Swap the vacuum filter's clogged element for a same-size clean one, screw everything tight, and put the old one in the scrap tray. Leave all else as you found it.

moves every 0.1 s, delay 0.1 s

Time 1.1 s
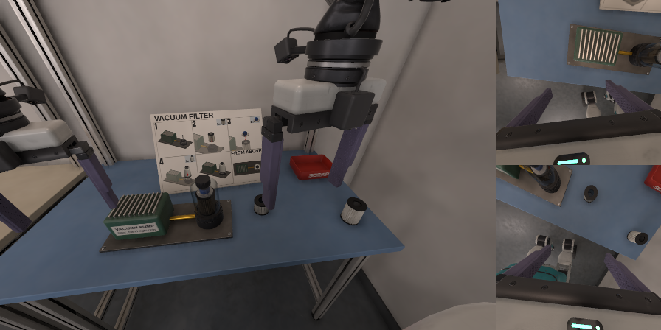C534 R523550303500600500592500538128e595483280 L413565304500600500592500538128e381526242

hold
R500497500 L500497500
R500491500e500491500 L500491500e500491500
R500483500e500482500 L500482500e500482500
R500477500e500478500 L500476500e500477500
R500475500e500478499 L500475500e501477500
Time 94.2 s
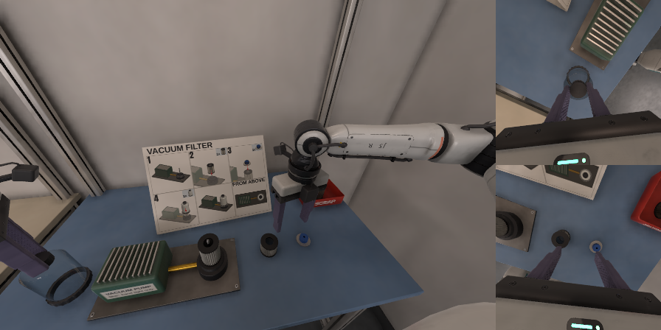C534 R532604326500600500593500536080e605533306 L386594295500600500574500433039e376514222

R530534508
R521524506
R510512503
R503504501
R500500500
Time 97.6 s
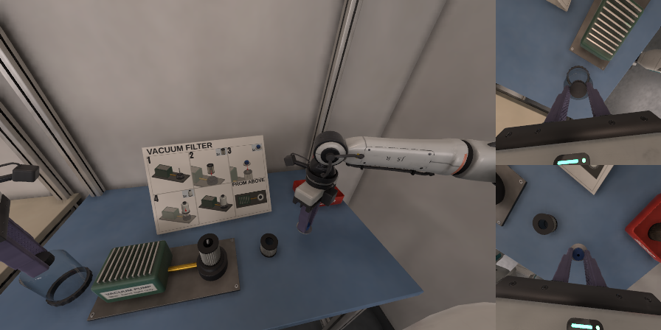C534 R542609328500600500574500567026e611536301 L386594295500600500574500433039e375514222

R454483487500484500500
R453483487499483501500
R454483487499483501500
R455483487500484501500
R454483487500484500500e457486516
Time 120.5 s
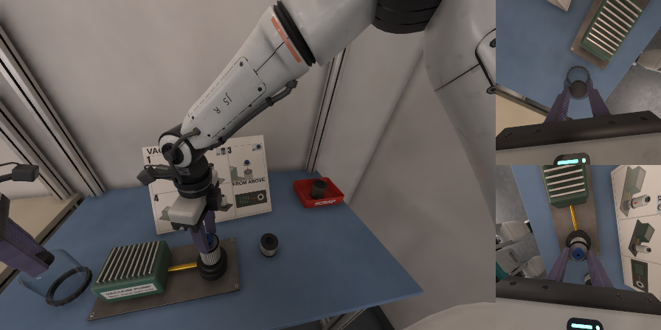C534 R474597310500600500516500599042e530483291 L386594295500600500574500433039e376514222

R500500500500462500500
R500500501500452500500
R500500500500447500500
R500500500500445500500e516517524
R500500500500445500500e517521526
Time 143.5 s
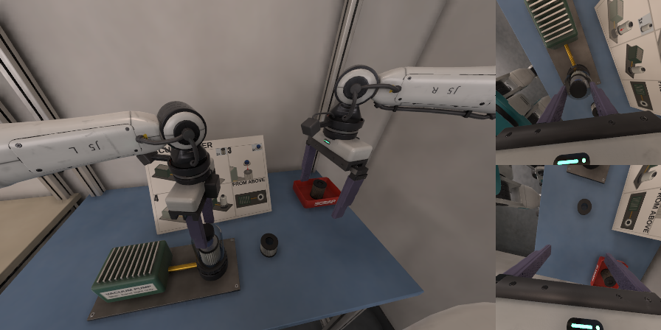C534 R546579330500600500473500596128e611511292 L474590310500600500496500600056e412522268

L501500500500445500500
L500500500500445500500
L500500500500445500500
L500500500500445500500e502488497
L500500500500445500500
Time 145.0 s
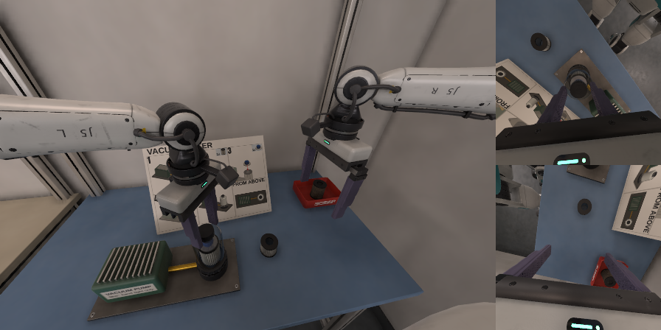C534 R546579330500600500473500596128e612511292 L474590310500600500462500408050e416509264

L500500500500501500490
L500500500500500500490
L500500500500500500490
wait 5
L500500500500508500500
L500500500500518500500
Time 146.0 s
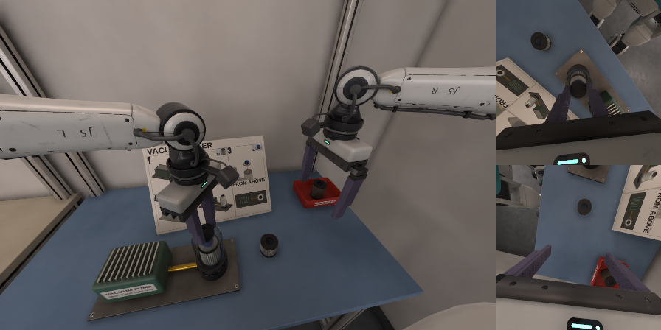C534 R546579330500600500473500596128e612511292 L474590310500600500462500407037e416509264

L500500500500533500500e500504502
L500500500500547500500
L500500500500554500500
L500500500500556500500
L500500500500555500500
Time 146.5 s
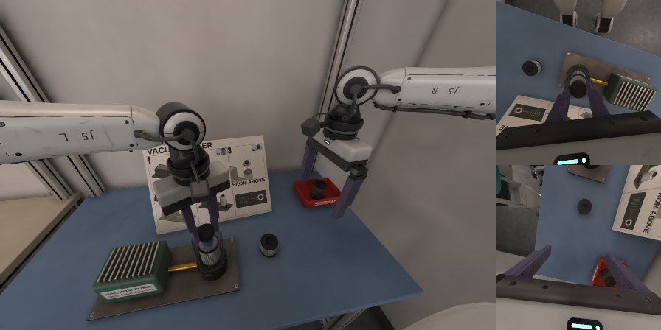C534 R546579330500600500473500596128e612511292 L474590310500600500412500452037e414512265

L500500500500555500500
L500500500500555500500
L500500500500555500500
L500500500500556500500
L500500500500556500500
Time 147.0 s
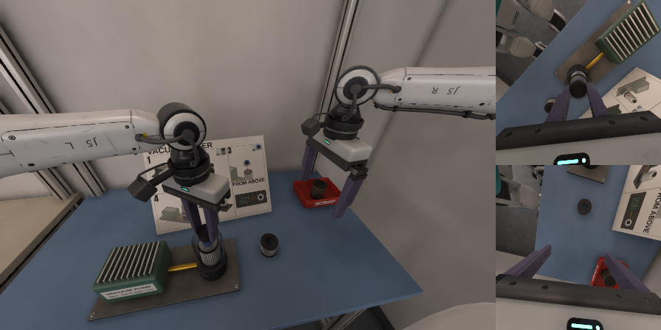C534 R546579330500600500473500596128e612511292 L474590310500600500414500551037e413518267

L500500500500555500500e499506501
L500500501500555500500
L500500500500556500500
L500500500500556500500
L500500500500555500500
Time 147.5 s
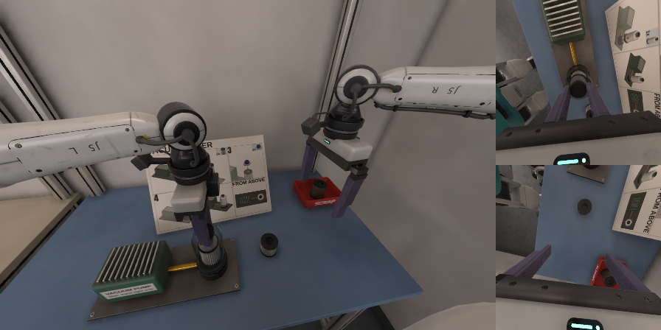C534 R546579330500600500473500596128e612511292 L474590310499600500501500600037e412523268

L500500500500555500500
L500500500500555500500
L500500500500555500500e500504501
L500500500500556500500
L500500500500556500500
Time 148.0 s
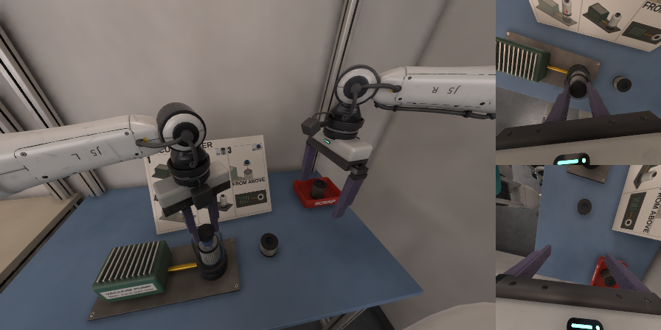C534 R546579330500600500473500596128e611511292 L474590310500600501592500540037e411527268

L500500500500555500500
L500500500500553500500
L500500500500540500500
L500500500500524500519
L500500500500512500500
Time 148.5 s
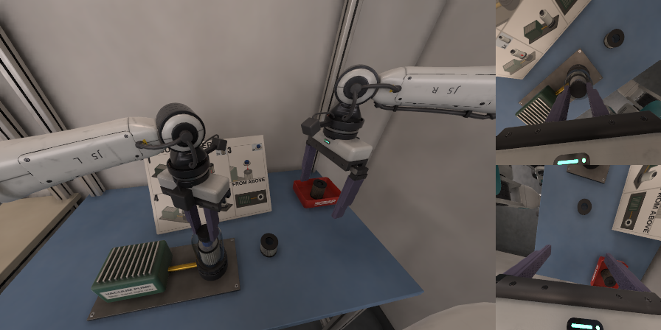C534 R546579330500600500473500596128e612511292 L474590310500600501591500458037e411529269

hold
hold
hold
hold
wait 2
L500500500500492500500
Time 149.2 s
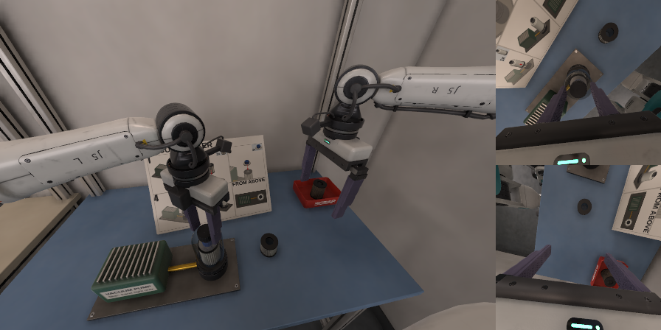C534 R546579330500600500473500596128e612511292 L474590310500600501586500449056e411530269

L500500500499482500500
L500500500499467500500
L500500501500453500500e501491499
L500500501500446500500
L500500500500444500500
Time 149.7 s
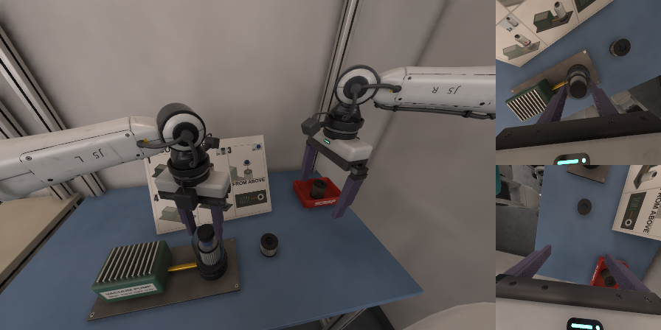C534 R546579330500600500473500596128e612511292 L474590310500600500600500494056e411528269

L500500500500444500500
L500499499500445500500
L500500499500445500500
L500500500500445500500
L500500501500445500500
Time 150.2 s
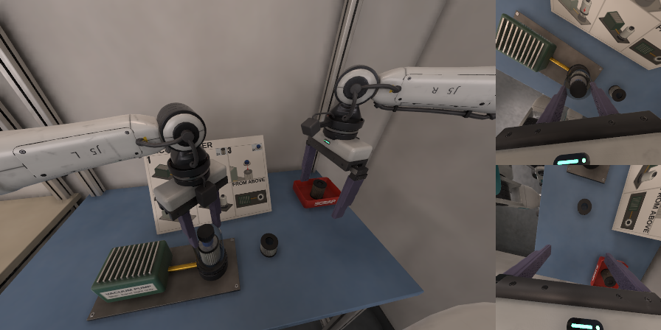C534 R546579330500600500473500596128e611511292 L474590310500600500556500583056e412525268

L500500500500444500500
L500500499500444500500
L500500500500445500500e501490498
L500500501500445500500
L500500500500445500500
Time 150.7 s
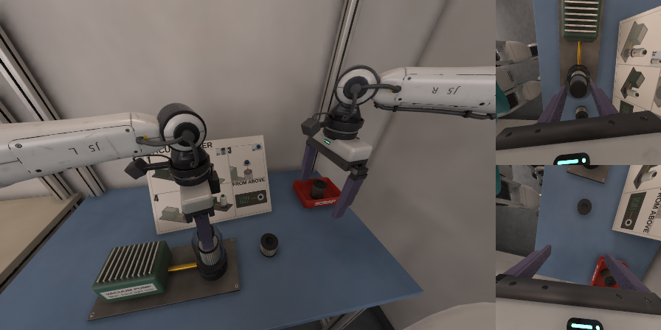C534 R546579330500600500473500596128e612511292 L474590310500600500456500590056e412521267

L500500500500445500500
L500500500500445500500
L500500500500444500500
L500500500500444500500
L500500500500445500500e503487496
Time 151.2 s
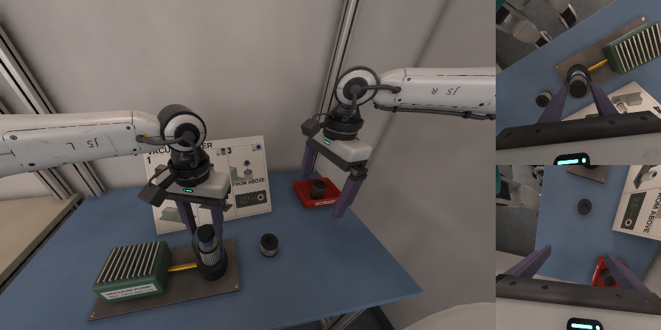C534 R546579330500600500473500596128e612511292 L474591310500600500400500507056e413517266

L500500500500445500500
L500499500500445501500
L500500500500447501500
L501500500500460500500
L500500500500476500460
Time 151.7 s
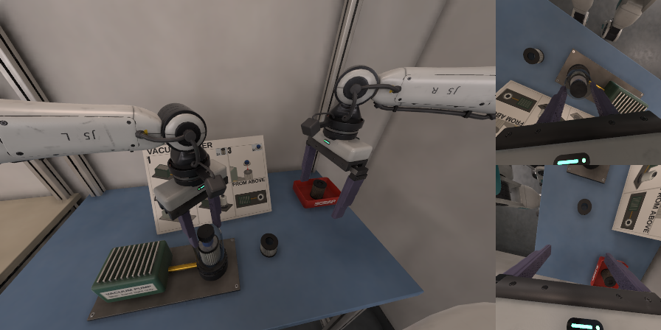C534 R546579330500600500473500596128e612511292 L474590310500600500442500418056e415510265

L500500500500489500460
L500500500500496500460
L500500500500500500460
L500500501500501500490
L500500500500500500490
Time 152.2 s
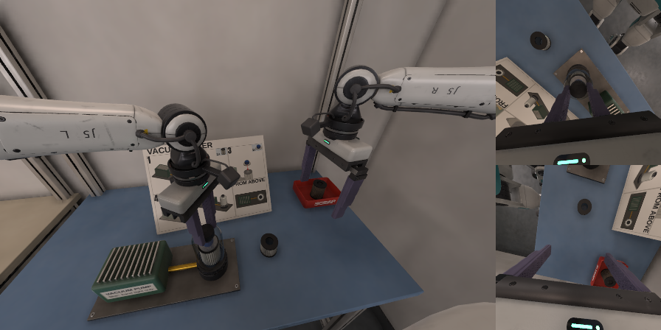C534 R546579330500600500473500596128e612511292 L474590310500600500463500407039e416509264

L500500500500500500490
hold
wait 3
L500500500500508500500
L500500500500518500500
L500500500500533500500
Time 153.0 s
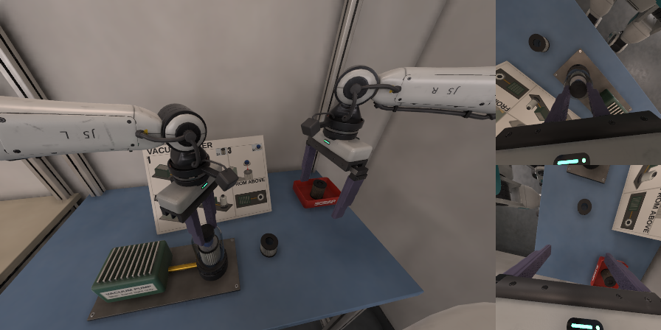C534 R546579330500600500473500596128e612511292 L474590310500600500455500411039e416509264

L500500500500547500500
L500500500500554499500
L500500500500556499500
L500500500500556499500
L500500501500555499500
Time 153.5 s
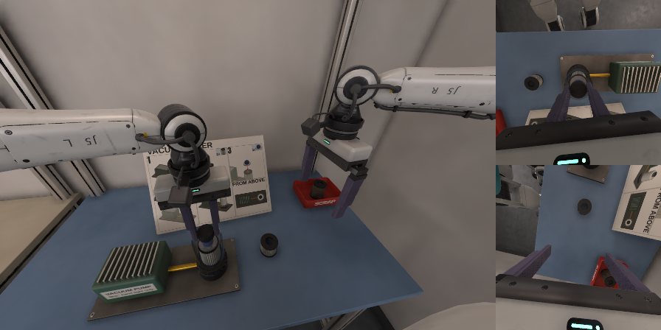C534 R546579330500600500473500596128e612511292 L474590310500600500402500482039e414515266

L500500501500555500500e499507502
L500500500500555500500
L500500500500555500500
L500500500500555500500
L500500500500556500500
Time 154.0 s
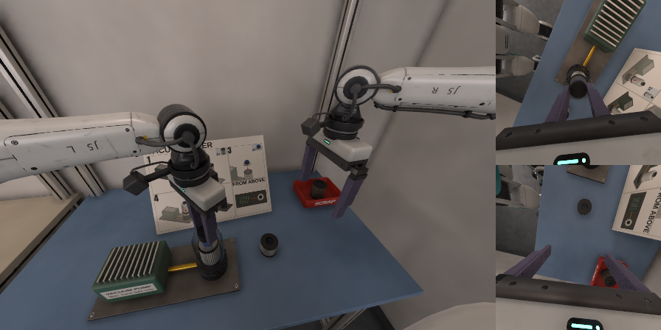C534 R546579330500600500473500596128e612511292 L474591310500600500434500575039e412519267

L500500501499556500500
L500500500499555500500
L500500500500555500500
L500500500499555500500
L500500500499556500500e501503501
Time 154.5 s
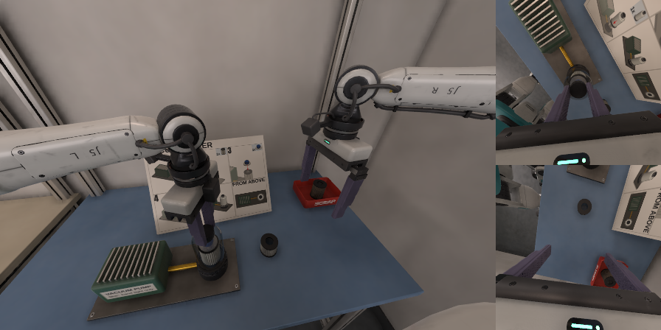C534 R546579330500600500473500596128e612511292 L474591310500600500532500595039e411524268

L500500500500556500500
L500500500500555500500
L500500500500555500500
L500500500500556500500
L500500500500556500500
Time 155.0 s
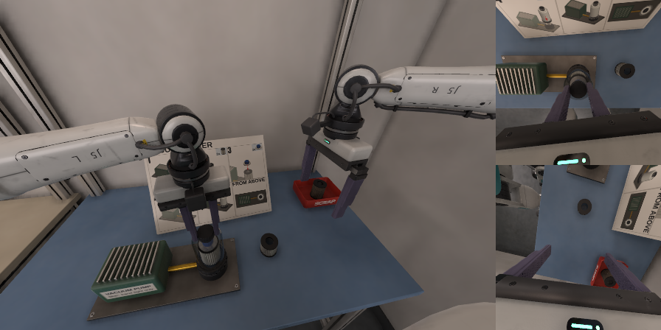C534 R546579330500600500473500596128e612511292 L474591310500600500598500521039e411527268

L500500500500554500500
L500500500500542500500
L500500500500527499500
L500500500500513499500
L500500500
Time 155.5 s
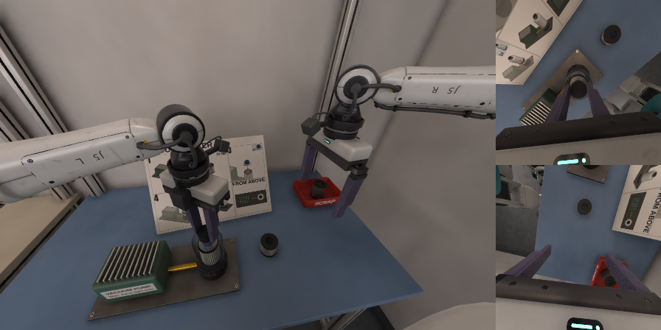C534 R546579330500600500473500596128e612511292 L474591310500600500588499453039e411530269

hold
hold
L500500500500504500532
hold
hold
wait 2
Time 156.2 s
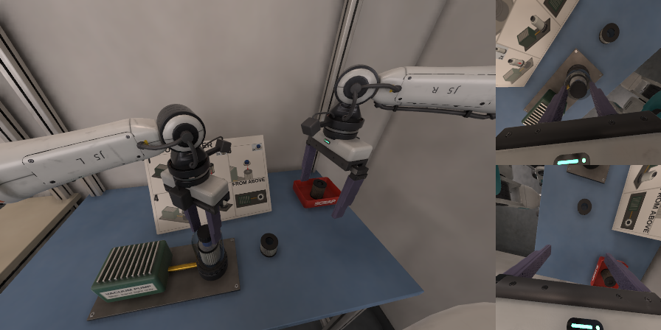C534 R546579330500600500473500596128e612511292 L474591310500600500587500450064e411530269

hold
L500495500500501500540
L500487500500500500540
L497478499501499500537
L491471498500498500500
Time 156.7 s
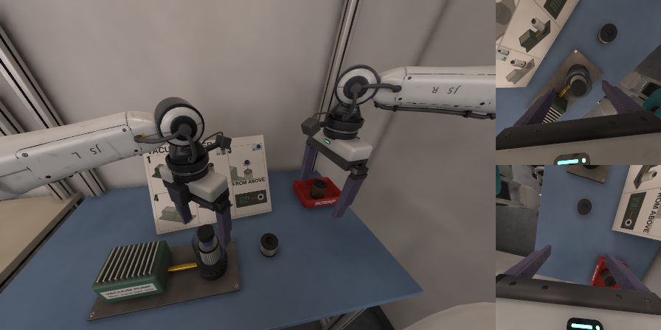C534 R546579330500600500473500596128e612511292 L474587310500600500586500449121e411529269

L480473497500495500500
L467481495500491500500
L458489492500489500500e470492479
L452493491499488501500e468495476
L450494491499487501500
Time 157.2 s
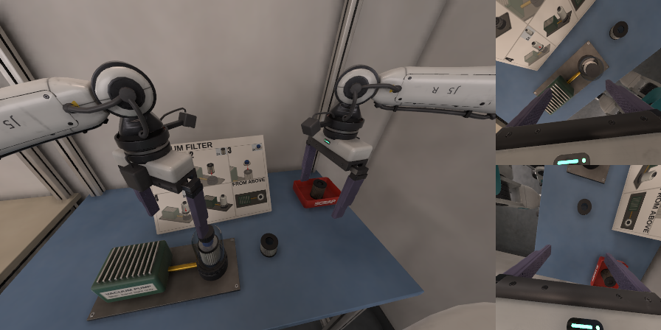C534 R546579330499600500473500596128e612511292 L458576307501600501592500462128e402523262

L450494491500487500500
L456495492500489500500
L467496494499491500500
L480498496499495501500
L492499499500498501500
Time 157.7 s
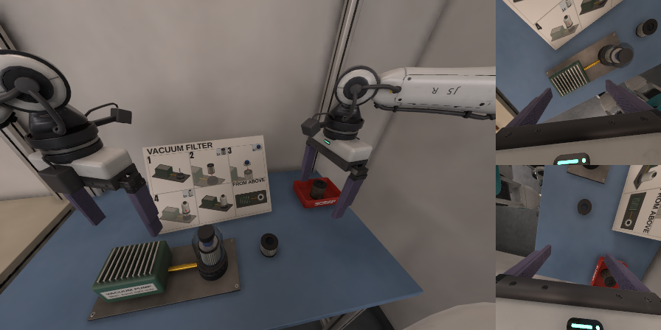C534 R546579330500600500473500596128e612511292 L435574303501600500598499482128e387524249

hold
L500500500
hold
hold
hold
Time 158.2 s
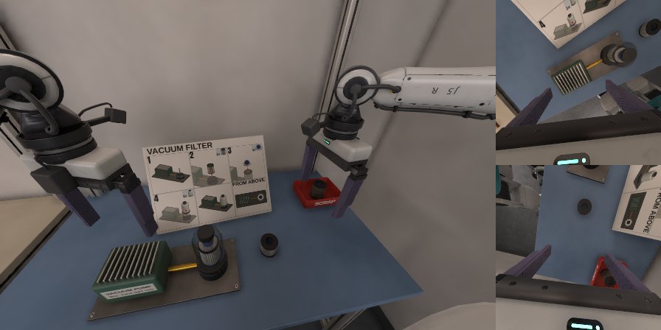C534 R546579330500600500473500596128e612511292 L434574303500600501598500482128e386524248

hold
hold
hold
hold
hold
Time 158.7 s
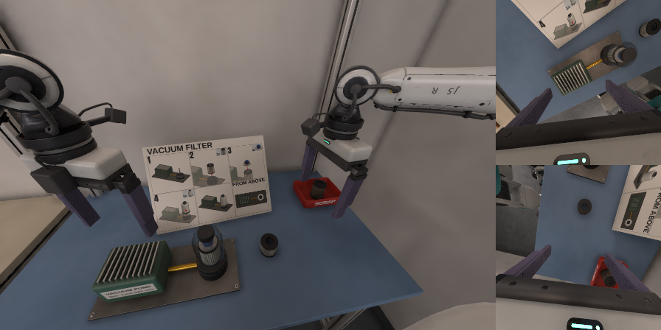C534 R546579330500600500473500596128e612511292 L434574303500600500598500482128e386524248

done
